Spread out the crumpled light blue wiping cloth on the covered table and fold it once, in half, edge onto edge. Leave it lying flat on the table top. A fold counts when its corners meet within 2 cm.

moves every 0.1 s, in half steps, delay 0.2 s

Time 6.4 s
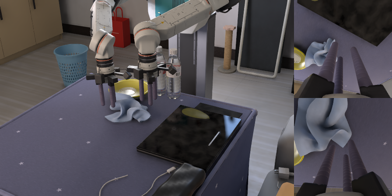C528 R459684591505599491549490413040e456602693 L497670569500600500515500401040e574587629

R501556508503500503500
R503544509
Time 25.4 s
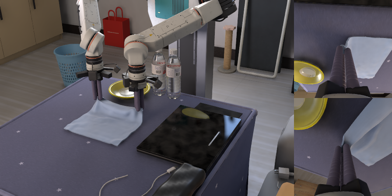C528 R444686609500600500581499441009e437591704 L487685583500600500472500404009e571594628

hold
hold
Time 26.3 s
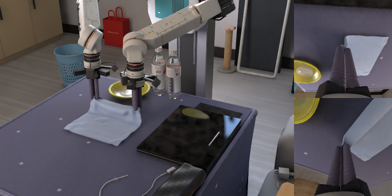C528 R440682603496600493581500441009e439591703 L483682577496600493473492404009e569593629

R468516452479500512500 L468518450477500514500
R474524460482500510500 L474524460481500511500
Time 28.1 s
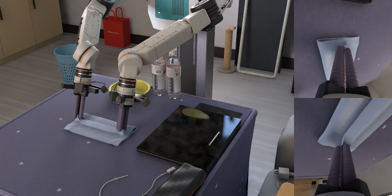C528 R426693583481594470580497440009e447607697 L469693556481594470475466409009e558605631

L503496503
R496498506 L506498500
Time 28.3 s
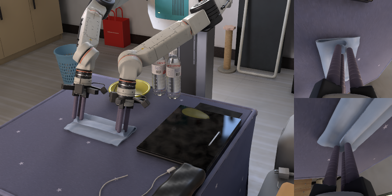C528 R426694583481594470580497441018e447607697 L469694556481593470475466409018e558605631

R491496510 L509496495
R485494512 L514494491
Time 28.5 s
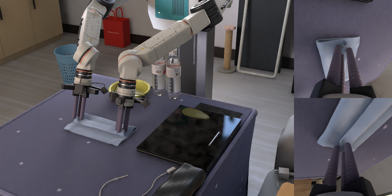C528 R426694583481593470580497441018e447607697 L469694556481593470475465409018e558605631

R482488515 L518488492e506510498
R489472517 L518472498e511496496
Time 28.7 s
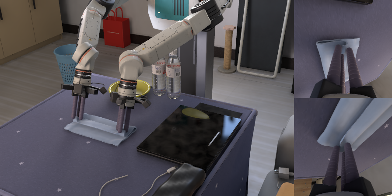C528 R425694583481593470580497440018e446607697 L470694555481593469475465410018e559605631

R500456519 L513456508e518482496
R517460526e481456513 L512460528e521476495
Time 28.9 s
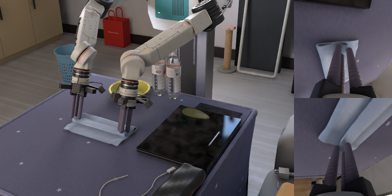C528 R423693584481593470580497441018e444606698 L472693554481593469475465410018e560605630

R528480533498500501500 L513480542498500501500e532476493
R532502531493500505500 L511502545492500503500e534478495
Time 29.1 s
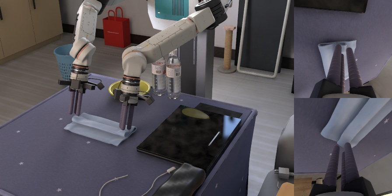C528 R423688585481593470580497441018e441601700 L473688554481593469475465410018e563602630

R530522526486500509500 L507520538486500507500e532488495
R516528509482500510500 L498528518482500510500
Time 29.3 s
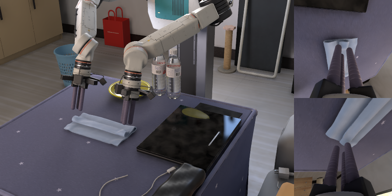C528 R426686589481593469580497441018e438595703 L475686558481593468475464410018e568598629

R499522490480502509500 L490524495483500512500
R483514470483506506500 L480514473486502509500
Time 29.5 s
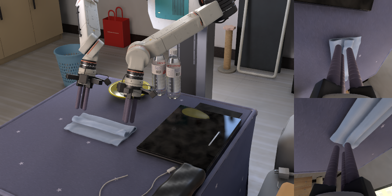C528 R429689592477591464580497441018e435591705 L476688563478591463476459412018e572596628

R473504459488506502500 L473504459489502506500
R467496452487506500500 L472498450489500506500
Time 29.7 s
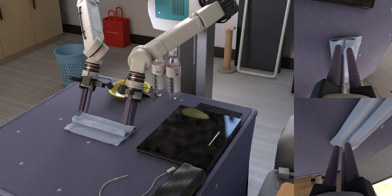C528 R429692589473586457580495440018e436593704 L474692561474586457479451415018e572597628

R467496452487508500500 L472496448490500508500
R467496452487508500500 L472494448492500507500e458544508
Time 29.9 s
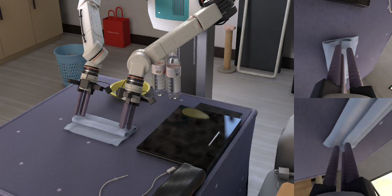C528 R426692585472585455579493439018e437595703 L472692557472585454479448417018e570598628

R468492456487508500500 L474490450491500505500
R467474471491508499500 L487474458
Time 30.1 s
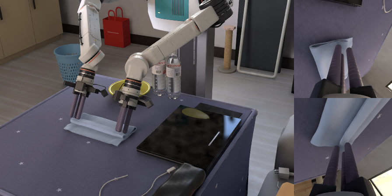C528 R422692580470583452577491436018e439600701 L468692551470582452480445419018e566601629

R469454490496508495521 L503454467500500500521
R468432517501510491500 L527430480505500496500
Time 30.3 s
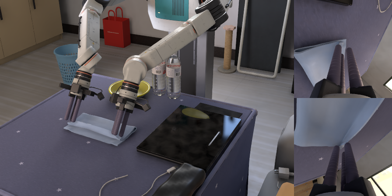C528 R419692574469581450575488435018e442605699 L465692545469580449481443420018e562605630

R470424542509510489540 L549422494512500492540e525480493
R471426563516508486529 L565426505518500490540e533476491
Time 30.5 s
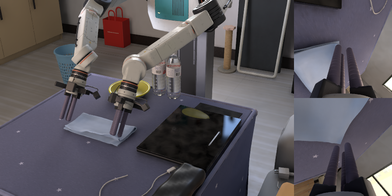C528 R415687572469580449572486432018e443605699 L465687541469580450481443420018e561605630

R474438579521506482527 L580438512523500486540e536476494
R474444585523504481500 L585444519526500485525
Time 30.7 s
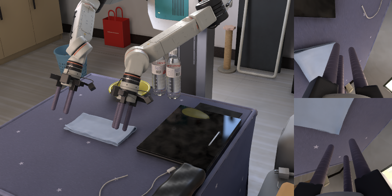C528 R411679576470583453569484429058e439599702 L470679540471583453480446418042e565601629

R478448584524504483500 L583448520526500485500
R486460568521504486500 L565458516519500487500
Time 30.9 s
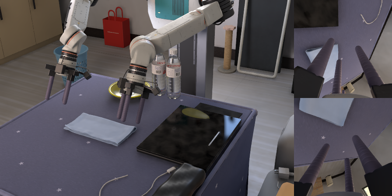C528 R408672585475588460566486426082e433592706 L479672541475588459477454414077e570597628

R491472548515502488500 L544472512514500491500
R496486525 L522488509509500495500
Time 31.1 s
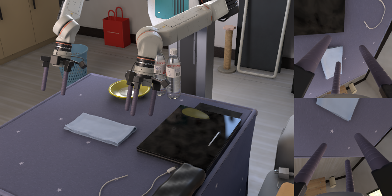C528 R406667593480592467564488424085e429587711 L488666543480593468475463410085e575594628

hold
hold
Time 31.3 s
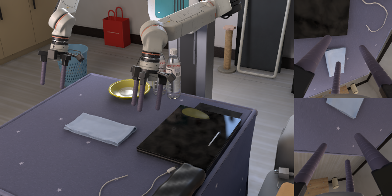C528 R405663599484595473563489423085e427584713 L493663544483595473474469408085e577592628

hold
L501496504
